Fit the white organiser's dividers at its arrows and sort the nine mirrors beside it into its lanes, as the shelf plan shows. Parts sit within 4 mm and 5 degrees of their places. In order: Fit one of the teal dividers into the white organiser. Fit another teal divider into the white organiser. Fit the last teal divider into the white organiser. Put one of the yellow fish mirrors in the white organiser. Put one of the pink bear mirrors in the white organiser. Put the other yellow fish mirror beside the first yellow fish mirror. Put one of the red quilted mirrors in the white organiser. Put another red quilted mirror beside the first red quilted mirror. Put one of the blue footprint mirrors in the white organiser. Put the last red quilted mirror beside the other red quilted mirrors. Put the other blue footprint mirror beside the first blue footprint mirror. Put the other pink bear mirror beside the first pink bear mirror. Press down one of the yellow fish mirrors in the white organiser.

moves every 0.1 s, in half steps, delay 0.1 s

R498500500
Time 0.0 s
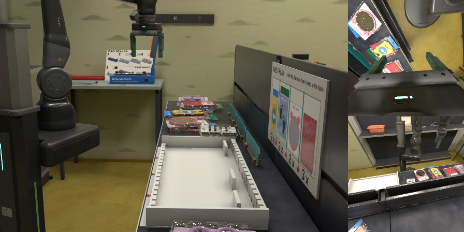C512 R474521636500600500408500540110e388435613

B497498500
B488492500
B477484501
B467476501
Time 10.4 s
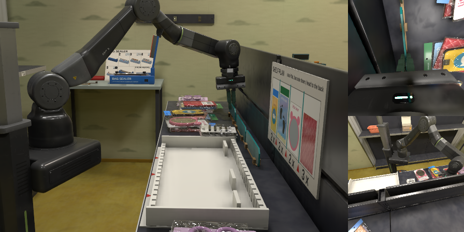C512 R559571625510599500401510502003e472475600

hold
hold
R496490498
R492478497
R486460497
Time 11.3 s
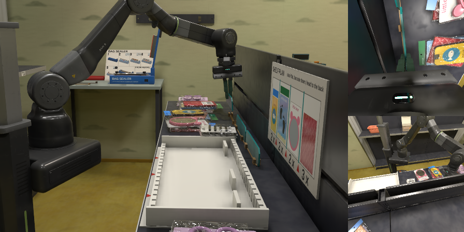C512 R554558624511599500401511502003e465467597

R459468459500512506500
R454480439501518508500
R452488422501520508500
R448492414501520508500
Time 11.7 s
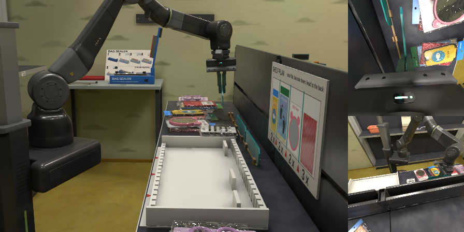C512 R545554612506600500401506514003e459459589

R448492416501522508500
R452494420499526508500
R457496423500528506500
R468498421500530502500
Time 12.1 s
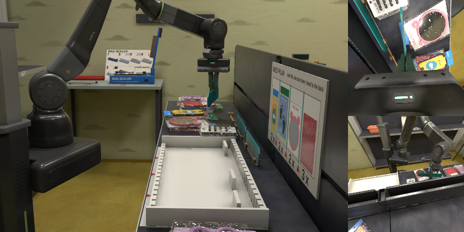C512 R535553594501600500405501532003e453452580

R474500420500532500500
R482500420500534502500
R488500423500534502500
R486500423498534500500
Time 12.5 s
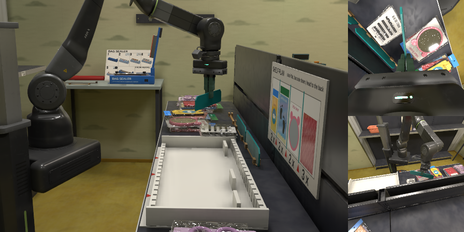C512 R532553577500600501416499555003e451450572

R484500421498536500500
R484500421500536500500
R486502421500534500500
R486500421498534500500
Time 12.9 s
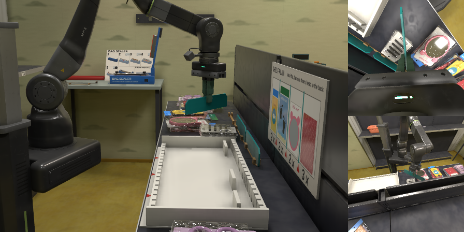C512 R529554559500600500434500575003e449448565

R486500421498536500500
R486502423500536500500
R486506423500534500500
R481504424500534500500
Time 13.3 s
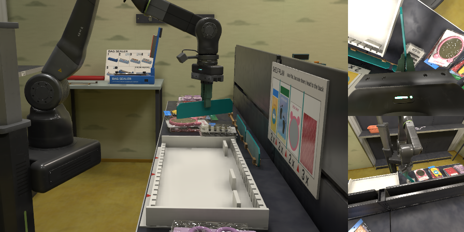C512 R526555542500600500456500590003e449448559

R479502424498534500500
R480498422498534500500
R482498422500536500500
R484500423500534500500
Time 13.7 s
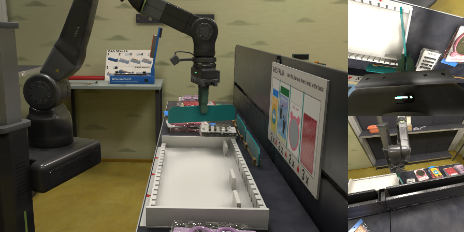C512 R522555525500600500482500598003e448448552

R483504425498530500500
R487508431498524500500
R490510441500518500500
R496514452
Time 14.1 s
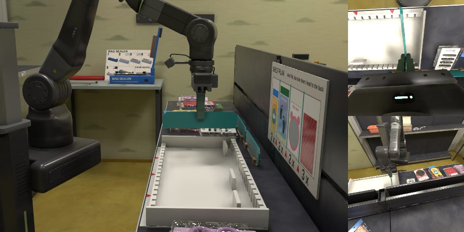C512 R520557510500600500500500600003e450449545

R497516460
R498514472498500500500
R499510482
R499504492
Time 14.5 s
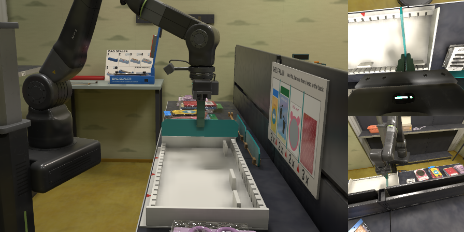C512 R520560503500600500501500600003e452451542

R498500498
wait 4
R500500504
R502500506
hold
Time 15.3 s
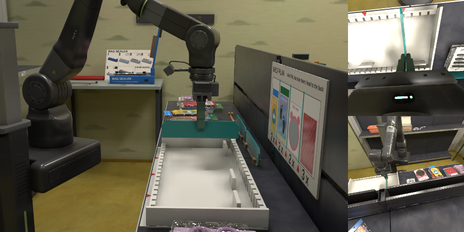C512 R520560503500600500501500600003e452451542

R498498502
hold
hold
R498502502
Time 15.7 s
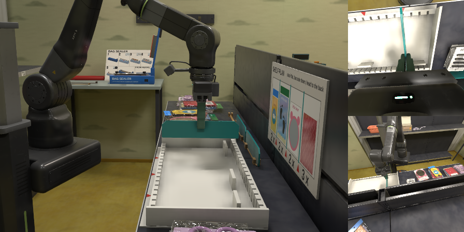C512 R520560503500600500501500600003e452451542

R498506500
R498514500
R496520500500502500500
R496522500
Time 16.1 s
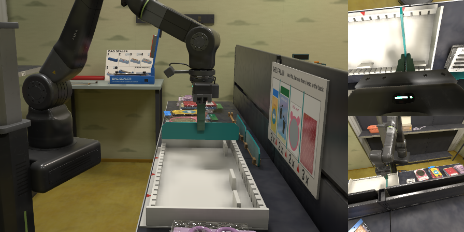C512 R520563503500600500501500600003e454452541

R496520500
R496516500
R498510500
hold
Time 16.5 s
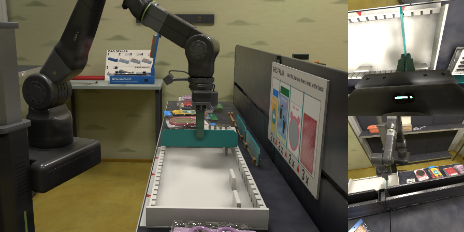C512 R519567502500600500502500600003e455453540

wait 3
R500500502
R502500504
R500500504
R498502502
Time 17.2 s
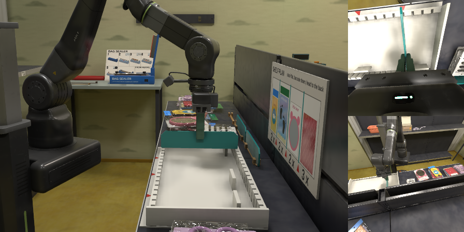C512 R520567502500600500502500600003e456453540

R498506502
R498508502
R500510500
R500508500
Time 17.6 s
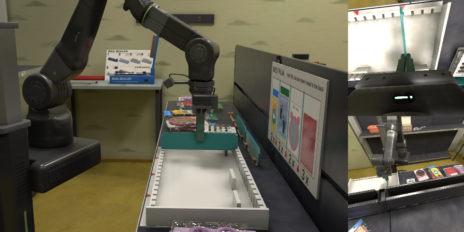C512 R520569502500600500502500600003e457454540

R500508502
R498508502
R498508502
R498508502
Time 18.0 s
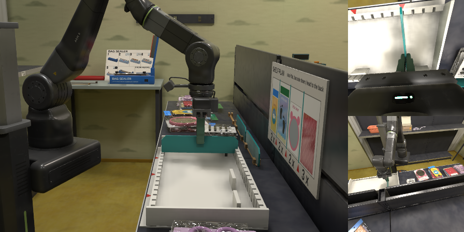C512 R520571502500600500502500600003e458455540

R498508502
R498508504
R498508502
R498506502
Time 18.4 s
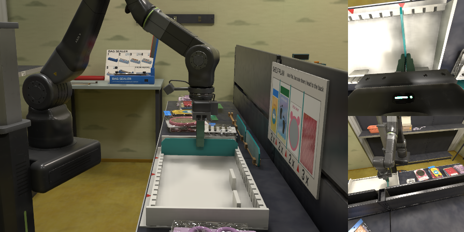C512 R520573503500600500502500600003e458456540

R498506502
R498508502
R500508500
R500506500
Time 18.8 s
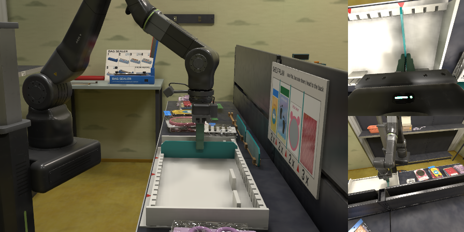C512 R520575503500600500502500600003e459456539

R500498502
hold
hold
hold
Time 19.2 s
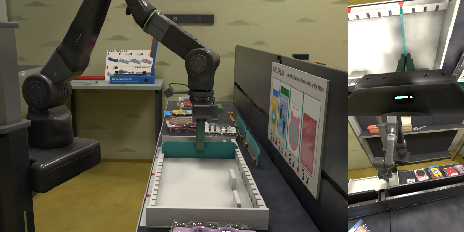C512 R520575502500600500502500600003e459456539

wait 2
R498500500
hold
R498502500
hold
R500506500
R500508500
R498510500
R498512500
R500500502
R500500500
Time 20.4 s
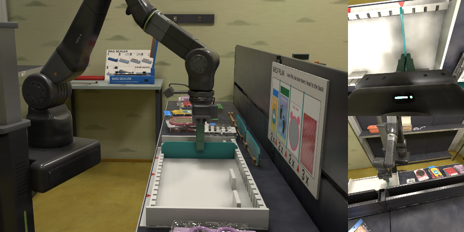C512 R520575502500600500502500600003e459456539

R498500500
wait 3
R498500500500500500515
R498500500500500500514
hold
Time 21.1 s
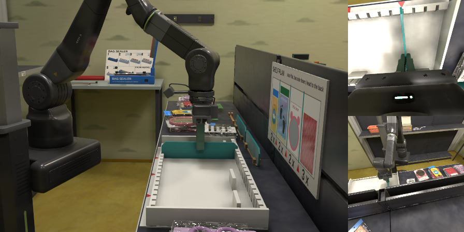C512 R520575502500600500502500600003e459456539

hold
hold
hold
R500498502498500500505
R500486502
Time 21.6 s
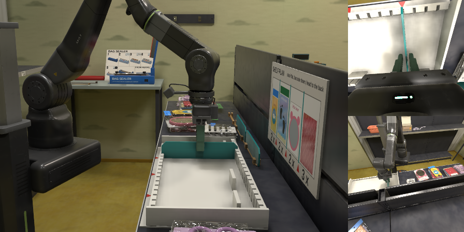C512 R520575502500600500502500600017e459456539

R498470502
R498460502
R496460504
R496472504
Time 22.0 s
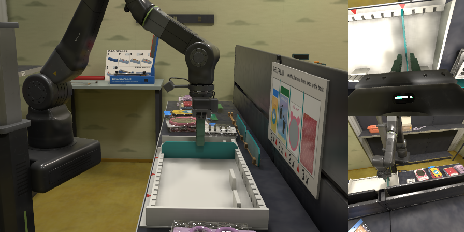C512 R520569502500600499502501600022e456453540

R498488502
hold
hold
R501494510500496500500
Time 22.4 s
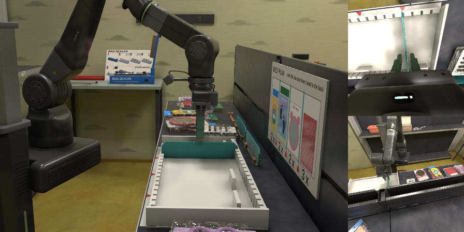C512 R520567502500600500502500600022e455453541

R505486520500490498500
R508478533500480498500
R509474543500472500500
R514474549500468500500
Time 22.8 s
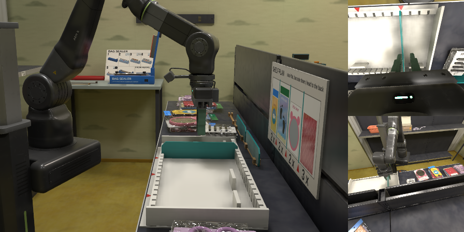C512 R521563507500600500491500600022e453451544

R516476551500466500500
R520482550500464498500
R523490548498464498500
R525498548498466498500
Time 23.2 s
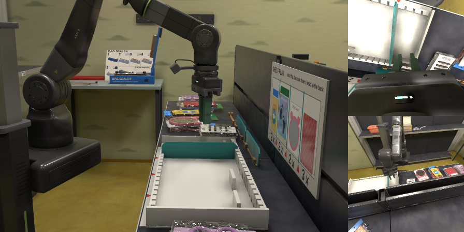C512 R525559518501600499466501594022e453450549

R526500550498466498500
R526500550498464498500
R525498548498464498500
R525498546498466498500
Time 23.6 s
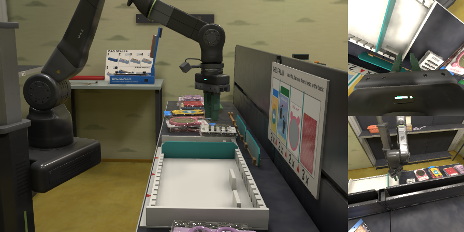C512 R531559529503600498442503581022e455451554

R523498546498466498500
R523496546500464498500
R523496546500464498500
R523496546498466498500
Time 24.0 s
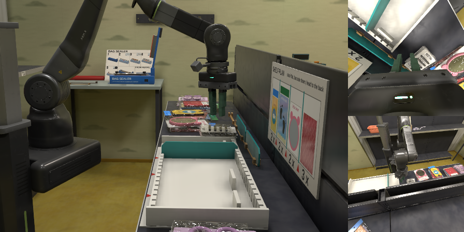C512 R536559538504600498423504563022e457452558

R523498548498466498500
R523500548498464498500
R523500548498464496500
R523502548500466496500
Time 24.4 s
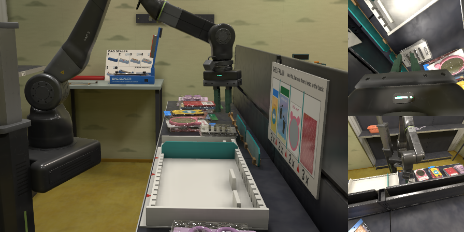C512 R542559549506600498409506540022e459454563

R523502548500466498500
R525502546498466498500
R527504544498466498500
R525508542498472498500
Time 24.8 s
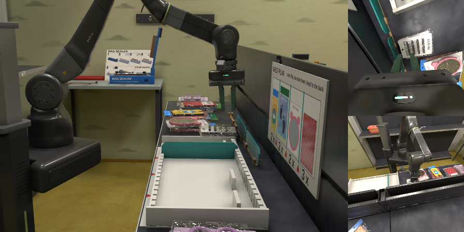C512 R547559559508600499402508515022e462456567

R523510538500480498500
R522514534500488498500
R522520528500494498500
R522522524500498496500
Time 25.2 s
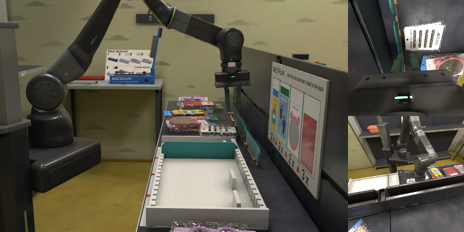C512 R553562567509600500400509502022e467460571

R520522522
R515516515
R507512509
R502504504
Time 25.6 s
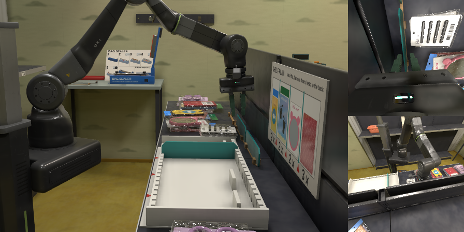C512 R557567571510599500401510502022e470464573

hold
hold
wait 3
R498498498
hold
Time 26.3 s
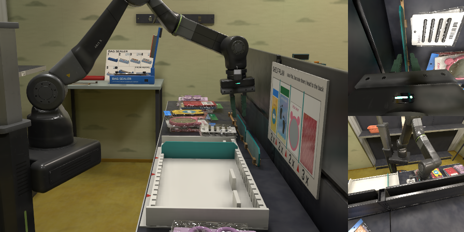C512 R558567571511599500401511502022e470464573

R496498498
hold
hold
R500502498
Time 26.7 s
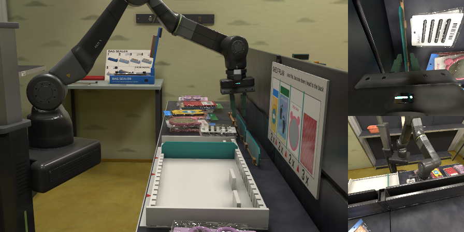C512 R557567571511599500401511502022e470464573

R500506498
R500510498
R500514498
R500516498
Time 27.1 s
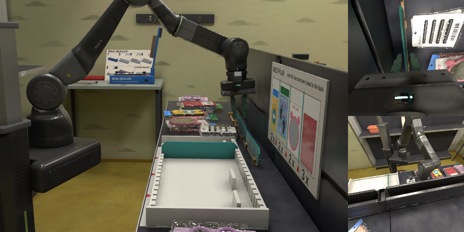C512 R558570571511599500401511502022e471465573

R500516498
R500516498
R500518498500502500500
R500514498
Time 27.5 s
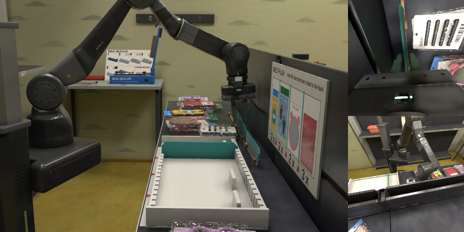C512 R558574570510599500401510502022e473467573

R498508498
hold
hold
R498498500
hold
R498498500500500500495
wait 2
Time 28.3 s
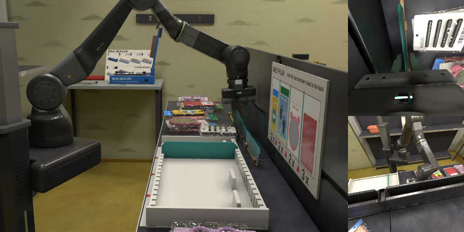C512 R559575570510599500401510502022e474467573

hold
hold
R498498500500500498495
hold
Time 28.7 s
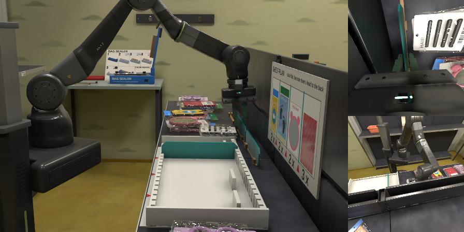C512 R559575570511599500401511502012e474467573

R498498500500500500497
hold
R498500500500500500497
hold
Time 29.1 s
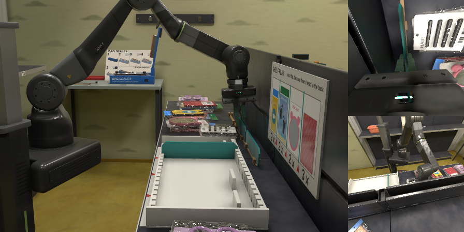C512 R558575570510599500401510502003e474467573

hold
hold
R500498500500500498497
hold
hold
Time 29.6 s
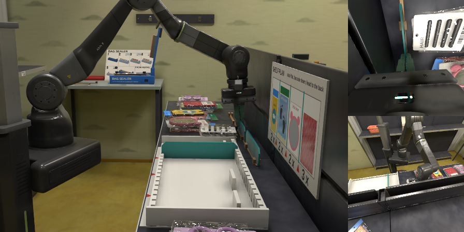C512 R558575570510599500401510502003e474467573

R500496498500500498505
R498494498
R498488498
R498484500
R498484500
R498488500
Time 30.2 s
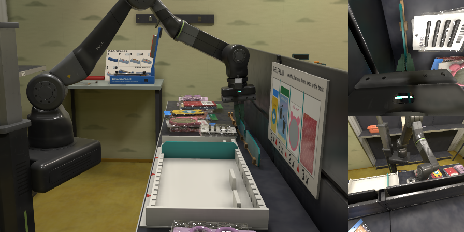C512 R558573570511599500401511502003e473466573

R498488502500500500500
R496490502
R496492502
hold
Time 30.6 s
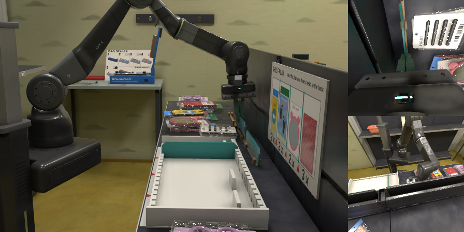C512 R558571570511599500401511502003e472465573

hold
hold
R496490500
R494478500
R490462499
